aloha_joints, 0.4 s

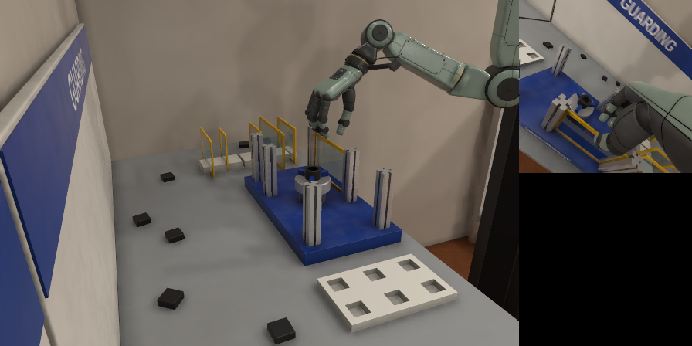R joints 25 -8 125 21 -84 -31, 483 -89 191, 4 -1 -100, 98 17 4, 27, tips 20 33 149, 27 79 150, 5 79 150, -16 80 146. Torso joints 835. Base. Camera 900 873 532, -20 -89 -41, -97 23 -4
[0.434, -0.133, 2.185, 0.363, -1.460, -0.539, 0.23, 0.020, 0.033, 0.149, 0.027, 0.079, 0.150, 0.005, 0.079, 0.150, -0.016, 0.080, 0.146, 0.835, 0.000, 0.000, 0.000]

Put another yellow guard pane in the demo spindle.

[0.471, -0.082, 2.207, 0.382, -1.542, -0.542, 0.23, 0.020, 0.033, 0.149, 0.027, 0.078, 0.150, 0.005, 0.079, 0.150, -0.016, 0.080, 0.146, 0.835, 0.000, 0.000, 0.000]
